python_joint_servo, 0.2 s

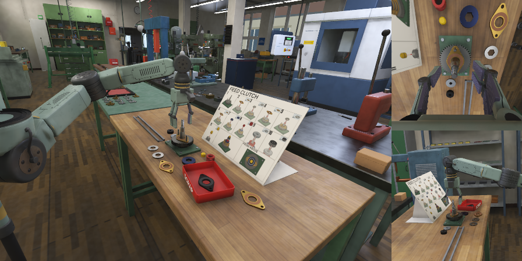R joints -59 107 80 79 75 103 63, 766 171 989, 0 0 -100, -100 -7 0, 68. Torso joints 619. Base. Camera 406 -575 1304, 46 80 -39, 87 -49 4
arm.servo_j([-1.035, 1.862, 1.392, 1.382, 1.309, 1.791, 1.099])
arm.gripper.move(0.068)
torso.move(0.619)
base.move(0.000, 0.000, 0.000)

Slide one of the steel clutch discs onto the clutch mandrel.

arm.servo_j([-1.099, 1.908, 1.328, 1.462, 1.247, 1.836, 1.053])
